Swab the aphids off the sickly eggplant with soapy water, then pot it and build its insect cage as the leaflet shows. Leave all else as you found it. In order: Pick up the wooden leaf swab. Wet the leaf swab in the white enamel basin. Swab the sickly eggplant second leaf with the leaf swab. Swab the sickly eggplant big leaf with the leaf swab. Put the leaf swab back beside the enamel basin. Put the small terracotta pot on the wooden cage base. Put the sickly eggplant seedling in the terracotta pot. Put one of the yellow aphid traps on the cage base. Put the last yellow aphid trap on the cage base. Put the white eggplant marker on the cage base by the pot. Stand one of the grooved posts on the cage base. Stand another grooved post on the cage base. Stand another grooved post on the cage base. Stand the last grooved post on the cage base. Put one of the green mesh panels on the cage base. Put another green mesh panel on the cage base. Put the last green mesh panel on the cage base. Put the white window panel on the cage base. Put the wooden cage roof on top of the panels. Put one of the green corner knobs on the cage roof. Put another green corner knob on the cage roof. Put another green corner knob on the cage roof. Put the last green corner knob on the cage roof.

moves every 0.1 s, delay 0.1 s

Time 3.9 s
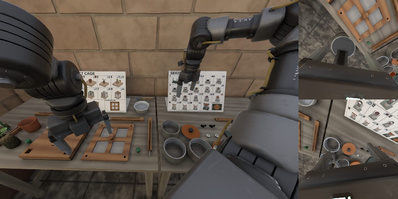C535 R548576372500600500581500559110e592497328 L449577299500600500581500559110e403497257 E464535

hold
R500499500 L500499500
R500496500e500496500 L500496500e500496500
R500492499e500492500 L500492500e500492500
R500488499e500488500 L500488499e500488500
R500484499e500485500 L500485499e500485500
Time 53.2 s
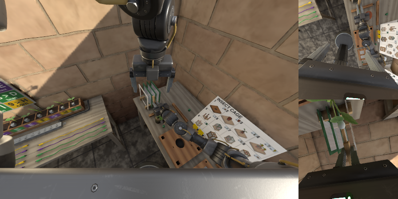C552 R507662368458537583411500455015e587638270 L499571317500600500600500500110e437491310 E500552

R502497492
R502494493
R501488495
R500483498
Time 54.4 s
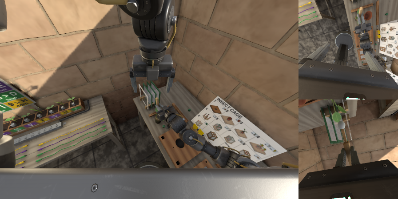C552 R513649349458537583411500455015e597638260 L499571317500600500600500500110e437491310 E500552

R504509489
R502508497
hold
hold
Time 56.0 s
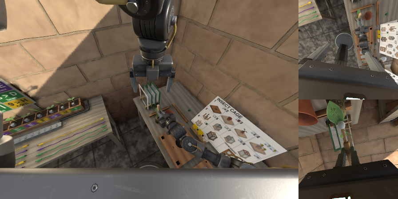C552 R516663348458536583411501455015e598638254 L499571316500600500600500500110e437491310 E500552

R505501492
R505501491
R505502491
R505503491
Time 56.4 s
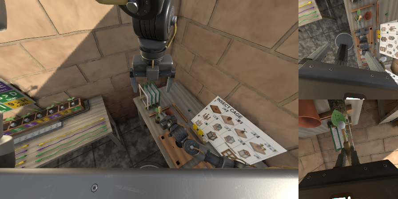C552 R517664344458536583411501455015e600638251 L499571317500600500600500500110e437491310 E500552

R504502492
R501500498
R498498504
R496497509
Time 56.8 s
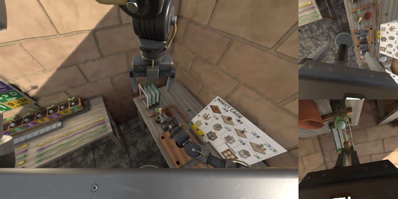C552 R518664344458536583411501455015e601638250 L499571317500600500600500500110e437491310 E500552

R495498509
R496497510
R496497510
R496498510
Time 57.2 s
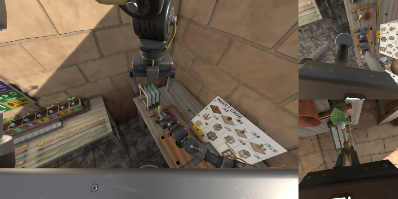C552 R516663348458536583411501455015e599638253 L499571317500600500600500500110e437491310 E500552

R496499508
R499499502
R502501495
R504503491
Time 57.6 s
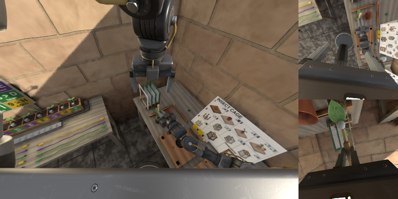C552 R516663348458536583411501455015e599638254 L499571316500600500600500500110e437491310 E500552

R504503490501500500500
R504502490
R505502491
R506502492
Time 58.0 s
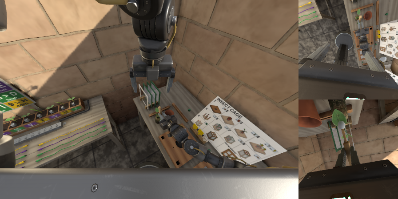C552 R518664345458536584411501455015e600638251 L499571317500600500600500500110e437491310 E500552

R505502493
R501501498
R498499504
R496498509
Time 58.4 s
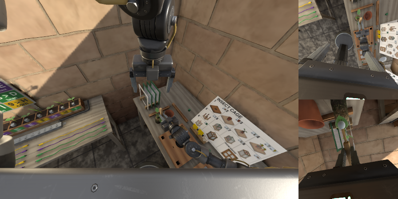C552 R519664344458536584411501455015e601638250 L499571317500600500600500500110e437491310 E500552

R496498510
R496498510
R497498510
R498497509
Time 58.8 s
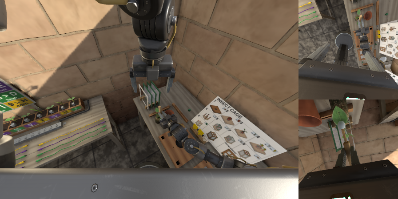C552 R517663348458536584411501455015e599638253 L499571317500600500600500500110e437491310 E500552

R498497508
R499499502
R501501495
R503501490
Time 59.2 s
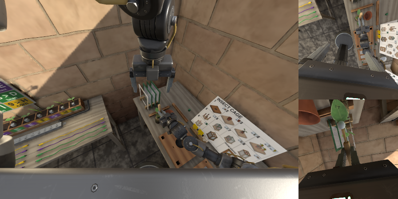C552 R517663349458536584411501455015e599638254 L499571316500600500600500500110e437491310 E500552

R504501489
R504501490
R504503492
R504503492
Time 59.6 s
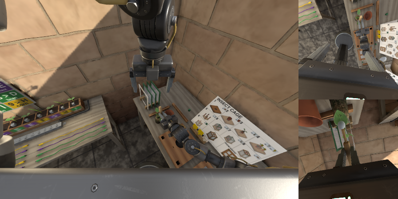C552 R518664345458536584411501455015e601638251 L499571317500600500600500500110e437491310 E500552

R503502492
R501500498
R499498505
R498497509
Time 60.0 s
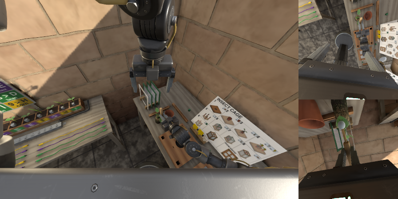C552 R519664344458536584411501455015e602638250 L499571317500600500600500500110e437491310 E500552

R498498510
R497497510
R497497510
R496498509
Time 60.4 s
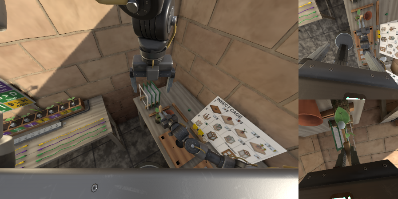C552 R518663348458536584411501455015e600638254 L499571317500600500600500500110e437491310 E500552

R497497508
R498490506
R500484503
R500480500
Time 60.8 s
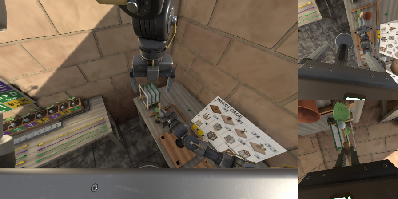C552 R517659351458536584411501455015e600637256 L499571317500600500600500500110e437491310 E500552

R501480499
R500483499
R500489500
R499494500
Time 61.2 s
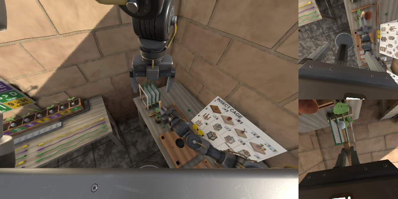C552 R517652350458536584411501455015e601636258 L499571317500600500600500500110e437491310 E500552

hold
hold
hold
R508501501498501499500
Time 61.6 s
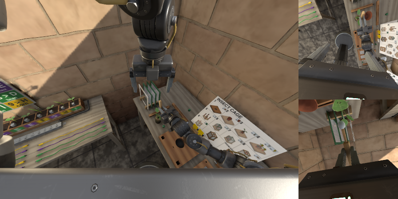C552 R517652350458536584411501455015e601636257 L499571317500600500600500500110e437491310 E500552

R518502503495501499500
R528503504493500498500
R534505504491500498500
R538505503491501497500
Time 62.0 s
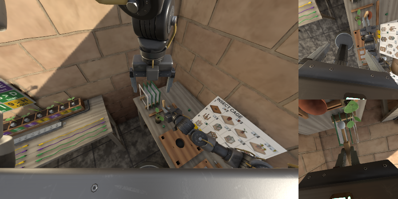C552 R529654352460545580410499456015e611630260 L499571317500600500600500500110e437491310 E500552

R538506502491501497500
R532505500492500498500
R524503500493500498500
R516501500495500499500
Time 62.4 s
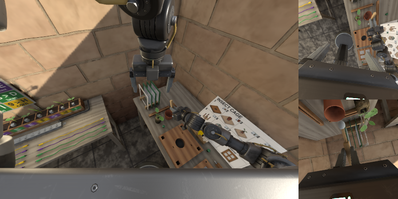C552 R541655352462554575410497457015e622621263 L499571317500600500600500500110e437491310 E500552

R511500500
R505500500499500500500
R501500500
R500500500
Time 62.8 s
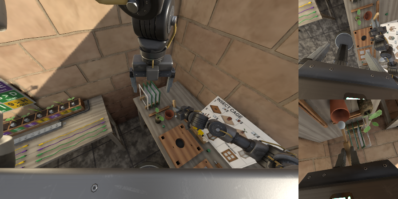C552 R543655352463556574410497457015e625618264 L499571317500600500600500500110e437491310 E500552

hold
hold
R490498498
R480496496
R469494495
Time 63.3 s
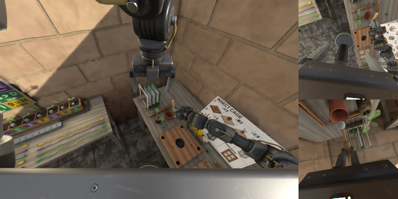C552 R540655351463556574410497457015e622620264 L499571317500600500600500500110e437491310 E500552

R463492494
R460490494
R462491494
R467498496
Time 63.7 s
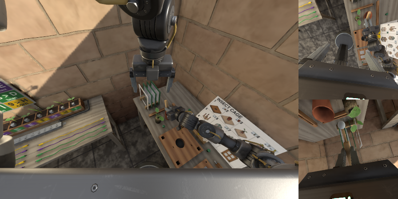C552 R523651349463556574410497457015e611628267 L499571317500600500600500500110e437491310 E500552

R472505497
R483512498
R493515498
R499516499
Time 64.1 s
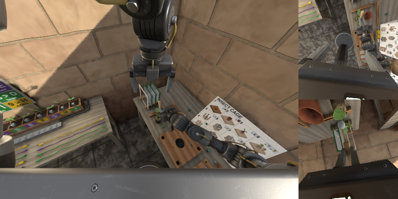C552 R517655348463556574410497457015e603633266 L499571317500600500600500500110e437491310 E500552

R500516500
R501515500
R500515498
R500514498
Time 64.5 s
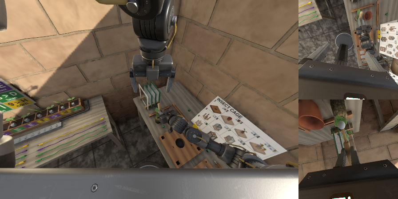C552 R517662348463556574410497457015e602634264 L499571317500600500600500500110e437491310 E500552

R499514498
R500509497
R501505495
R503502493
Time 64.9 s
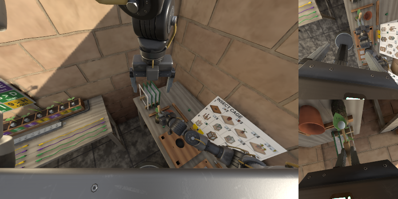C552 R517666347463556574410497457015e601635262 L499571317500600500600500500110e437491310 E500552

R503502493
R503501494
R502501495
R500500500
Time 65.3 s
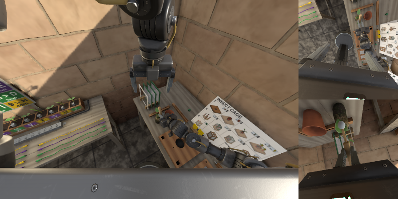C552 R518666344463556574410497457015e603635260 L499571317500600500600500500110e437491310 E500552

R498499505
R497498509
R497498509
R499499503
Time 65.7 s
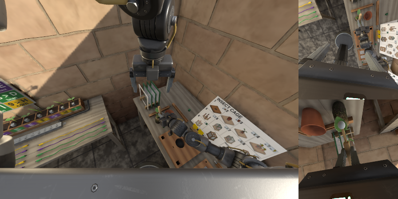C552 R517666347463556574410497457015e602635262 L499571317500600500600500500110e437491310 E500552

R502501495
R504503490
R504502491
R502500498
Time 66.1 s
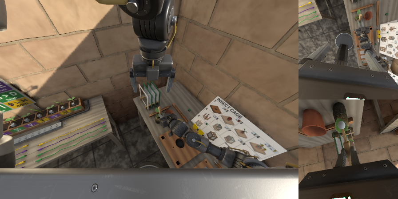C552 R518667344463556574410497457015e603635261 L499571317500600500600500500110e437491310 E500552

R499499505
R498498510
R497498509
R499498503
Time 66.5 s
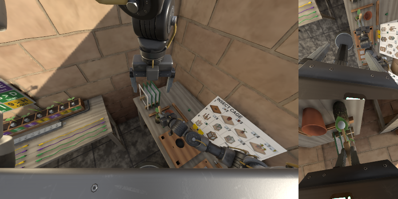C552 R518666347463556574410497457015e602634262 L499571316500600500600500500110e437491310 E500552

R502500495
R503502490
R503502491
R500500498
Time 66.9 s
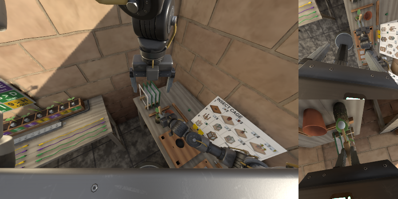C552 R519666345463556574410497457015e603635261 L499571317500600500600500500110e437491310 E500552

R497499505
R495498508
R495497508
R497491505
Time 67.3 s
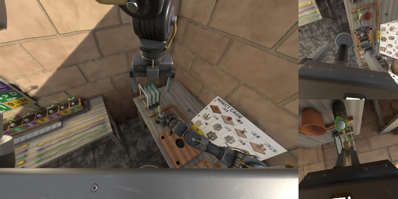C552 R517666347463556574410497457015e602635262 L499571316500600500600500500110e437491310 E500552

R499484501
R500481500
R500482500
R499481501e500499504
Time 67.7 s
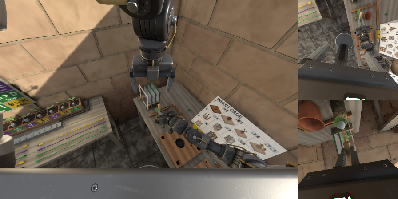C552 R517659348463556574410497457015e602634265 L499571317500600500600500500110e437491310 E500552

R501480501
R509483502
R520487503
R529494504
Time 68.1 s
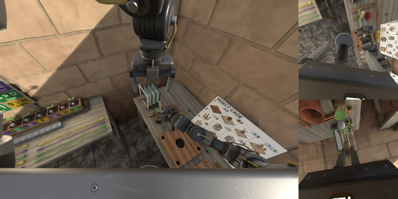C552 R521652348463556574410497457015e607631266 L499571317500600500600500500110e437491310 E500552

R536501505
R537507505
R536508505
R531507504
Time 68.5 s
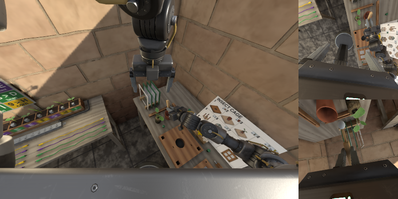C552 R535654350463556574410497457015e619623265 L499571317500600500600500500110e437491310 E500552

R527505504
R518504503
R510503502
R504502501
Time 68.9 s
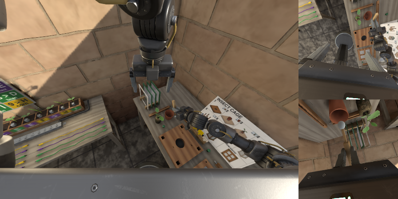C552 R543655352463556574410497457015e624619263 L499571317500600500600500500110e437491310 E500552

hold
hold
hold
R509497497498504503500
R521495492495508507500
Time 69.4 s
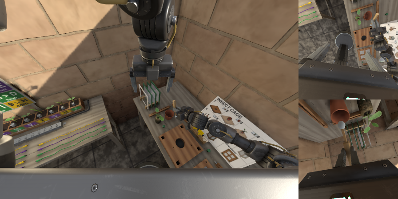C552 R546655351464556574408493460015e626618262 L499571316500600500600500500110e437491310 E500552

R536493486491512511500
R545492480489515514500
R552490477487518517500
R552490476486519518500
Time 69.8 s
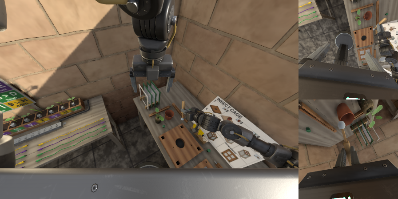C552 R565652343468561572406469484015e638606255 L499571317500600500600500500110e437491310 E500552

R553488477486519517500
R553487478487519517500
R551488477486519517500
R550490475486519516500
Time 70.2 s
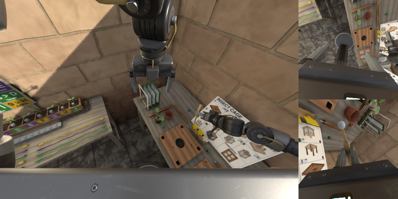C552 R586647333471567568417447517015e651582246 L499571317500600500600500500110e437491310 E500552

R549493471486520515500
R548497468485520513500
R546500464485520512500
R545502461485520511500
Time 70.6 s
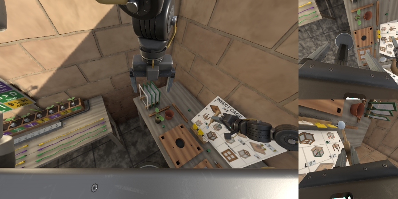C552 R603646322476575562434440546015e656555243 L499571317500600500600500500110e437491310 E500552

R543501459485522510500
R540500459485523509500
R538499458485524509500
R537500458485525509500
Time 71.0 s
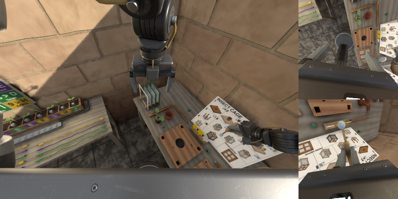C552 R620646304483584552462446575015e654533244 L499571317500600500600500500110e437491310 E500552

R535500459486525507500
R533500461487526506500
R535500461487527506500
R537500462487527505500
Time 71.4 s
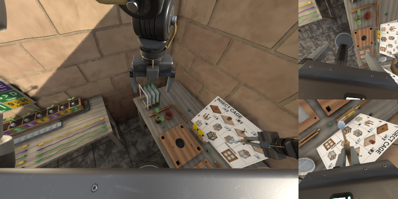C552 R637646286492592538504462592015e651522244 L499571317500600500600500500110e437491310 E500552

R539500464488527504500
R539500466489528503500
R540500467490529502500
R542500468490529501500
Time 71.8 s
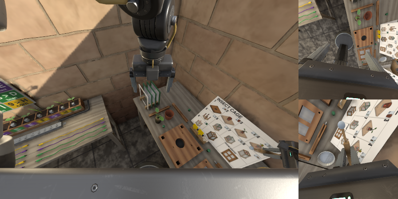C552 R651646274500596527537475589015e649516244 L499571317500600500600500500110e437491310 E500552

R545500469491528500500
R548500470492528499500
R549502471493527498500
R549506471493525498500
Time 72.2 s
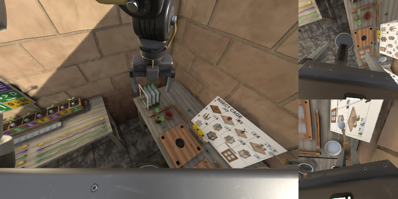C552 R670646261508599514570484570015e649516244 L499571317500600500600500500110e437491310 E500552

R548513471494521498500
R544522474496515498500
R535535481498508498500
R525546486
